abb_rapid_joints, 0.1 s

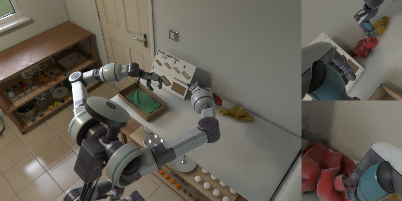R joints 135 26 -108 79 60 -65 79, 967 -84 885, 7 -2 -100, 97 -24 7, 0, tips 20 48 154, 30 65 156, 6 61 155. L joints 118 67 -71 119 75 -59 26, 724 228 1001, 15 -9 -98, -86 49 -17, 38, tips 21 -29 153, 30 -88 155, 6 -87 155. Torso joints 310. Base. Camera -260 -816 2293, 47 53 -71, 71 -70 -6
T_ROB_R: MoveAbsJ [134.7,25.7,-108.2,79.5,60.1,-64.8,78.6], vmax, fine, tool0;
T_ROB_R: g_MoveTo 0.0;
T_ROB_R: Set_thumb [20.0,47.9,153.7];
T_ROB_R: Set_index [30.1,64.7,155.5];
T_ROB_R: Set_middle [6.2,61.3,154.9];
T_ROB_L: MoveAbsJ [118.4,67.4,-71.3,119.4,75.5,-58.9,25.6], vmax, fine, tool0;
T_ROB_L: g_MoveTo 38.4;
T_ROB_L: Set_thumb [21.0,-28.7,153.3];
T_ROB_L: Set_index [30.2,-87.6,154.8];
T_ROB_L: Set_middle [5.6,-87.5,154.7];
Set_torso [310.0];
Set_base [0.0,0.0,0.0];

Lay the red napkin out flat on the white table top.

T_ROB_R: MoveAbsJ [136.2,27.4,-107.3,82.2,60.2,-65.8,77.8], vmax, fine, tool0;
T_ROB_R: Set_thumb [22.8,67.9,146.9];
T_ROB_R: Set_index [29.0,51.2,150.4];
T_ROB_R: Set_middle [6.6,55.0,151.8];
T_ROB_L: g_MoveTo 38.7;
T_ROB_L: Set_thumb [21.1,-28.5,153.3];
T_ROB_L: Set_index [30.1,-87.7,154.8];
T_ROB_L: Set_middle [5.7,-86.9,154.6];
